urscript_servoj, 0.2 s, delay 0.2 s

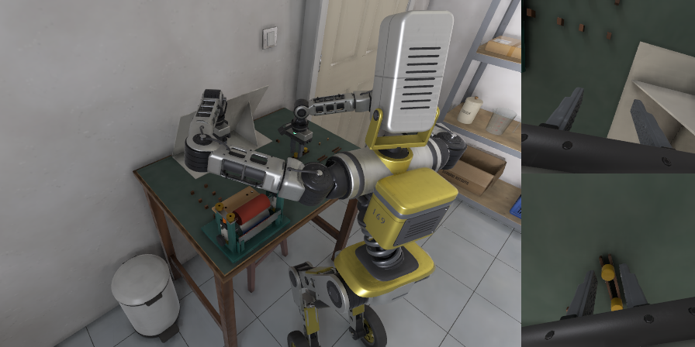R joints 95 3 -106 69 100 -77 -46, 487 27 41, 0 0 -100, 94 35 0, 32. L joints 110 60 -108 85 -80 91 -44, 480 371 141, 0 0 -100, 93 37 0, 66. Torso joints 337. Base. Camera -427 557 805, 71 -28 -65, -36 -93 2
servoj([1.6523, 0.0495, -1.8456, 1.2041, 1.7480, -1.3516, -0.8015]) # right
rq_move(180) # right
servoj([1.9187, 1.0405, -1.8767, 1.4825, -1.3969, 1.5836, -0.7712]) # left
rq_move(102) # left
set_torso([0.337])
set_base([0.000, 0.000, 0.0000])

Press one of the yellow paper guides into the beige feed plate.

servoj([1.6395, 0.0488, -1.8506, 1.2034, 1.7371, -1.3402, -0.7996]) # right
set_base([0.000, 0.000, -0.0001])
